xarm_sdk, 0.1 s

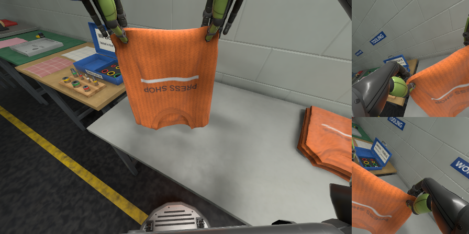R 462 -97 1228, 25 13 -96, 97 1 26, 1, tips 14 42 123, 23 58 126, 3 58 126, -13 51 122, -28 52 109. L 459 110 1226, 26 -14 -95, -96 0 -26, 0, tips 17 -41 123, 19 -58 126, 3 -55 125, -13 -50 121, -28 -52 109. Base. Head -3 48. Camera 102 3 1326, 67 -4 -74, -5 -100 1
right.set_servo_cartesian([461.9, -96.6, 1227.8, 164.9, -7.3, 92.3])
right.set_gripper_position(10)
right.move_thumb(14.5, 41.9, 122.6)
right.move_index(22.6, 57.7, 126.1)
right.move_middle(3.2, 58.4, 125.8)
right.move_ring(-13.1, 51.4, 121.9)
right.move_little(-27.7, 51.5, 109.3)
left.set_servo_cartesian([459.3, 110.5, 1226.4, -164.5, -8.0, -92.0])
left.set_gripper_position(3)
left.move_thumb(17.2, -41.5, 122.7)
left.move_index(19.2, -58.2, 125.6)
left.move_middle(3.2, -55.4, 124.6)
left.move_ring(-12.8, -49.5, 121.3)
left.move_little(-27.9, -51.6, 109.5)
base.move(0.0, 0.0, 0.0)
head.move(-3.0, 48.0)

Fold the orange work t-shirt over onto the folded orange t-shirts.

right.set_servo_cartesian([461.6, -102.0, 1228.0, 164.9, -7.7, 92.2])
right.set_gripper_position(0)
right.move_thumb(20.3, 73.8, 104.6)
right.move_index(19.5, 35.0, 115.8)
right.move_middle(4.4, 46.0, 119.9)
right.move_ring(-12.7, 50.4, 122.0)
right.move_little(-27.6, 51.5, 109.3)
left.set_servo_cartesian([458.8, 105.3, 1227.3, -164.4, -7.7, -92.0])
left.set_gripper_position(0)
left.move_thumb(20.2, -72.8, 105.5)
left.move_index(20.0, -35.5, 115.3)
left.move_middle(4.4, -45.7, 120.1)
left.move_ring(-12.8, -49.4, 121.3)
left.move_little(-27.8, -52.0, 109.5)
base.move(-8.1, -26.3, -3.7)
